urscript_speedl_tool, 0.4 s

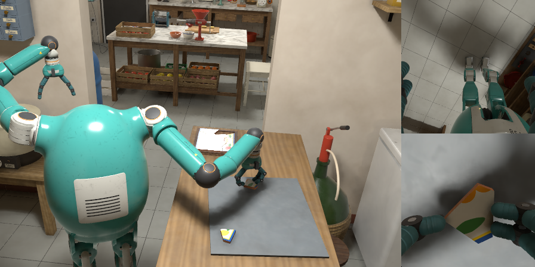R 250 942 1359, 0 100 0, 91 0 41, 46, tips 0 -32 130, 12 31 131, -12 31 131. L -642 679 1655, 0 100 0, 95 0 32, 126, tips 0 75 145, 12 -74 147, -12 -74 147. Base. Camera 993, 2 46 89, 100 -4 0

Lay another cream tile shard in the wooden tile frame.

speedl(in_tool([0.146, 0.040, -0.028, 0.00, -0.01, -0.61]), a=5) # right
rq_move(192) # right
set_thumb([0.000, 0.000, 0.000]) # right
set_index([0.000, 0.000, 0.000]) # right
set_middle([0.000, 0.000, 0.000]) # right
speedl(in_tool([0.000, 0.000, 0.000, 0.00, 0.00, 0.00]), a=5) # left
rq_move(0) # left
set_thumb([0.000, 0.000, 0.000]) # left
set_index([0.000, 0.000, 0.000]) # left
set_middle([0.000, 0.000, 0.000]) # left
set_base([0.000, 0.000, 0.000])
